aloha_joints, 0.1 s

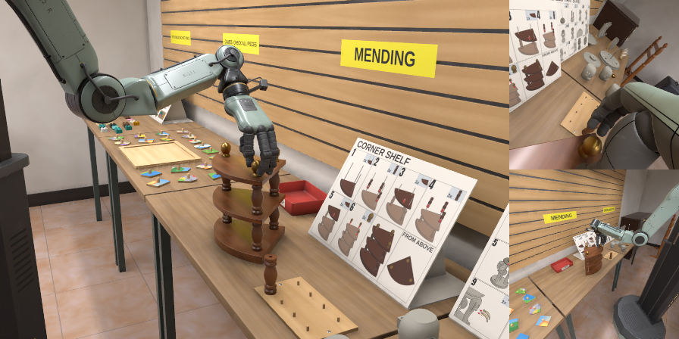R joints 41 19 86 -39 -109 90, 375 -421 247, 0 0 -100, -80 -60 0, 53, tips 19 20 149, 31 93 150, 8 92 150, -13 48 80. Torso joints 843. Base. Camera -750 -599 576, 95 16 -29, 16 -99 0
[0.712, 0.328, 1.504, -0.678, -1.908, 1.578, 0.46, 0.019, 0.020, 0.149, 0.031, 0.093, 0.150, 0.008, 0.092, 0.150, -0.013, 0.048, 0.080, 0.843, 0.000, 0.000, 0.000]

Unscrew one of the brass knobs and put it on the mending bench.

[0.712, 0.328, 1.505, -0.678, -1.908, 1.577, 0.42, 0.019, 0.023, 0.149, 0.031, 0.089, 0.150, 0.008, 0.089, 0.150, -0.013, 0.048, 0.080, 0.843, 0.000, 0.000, 0.000]
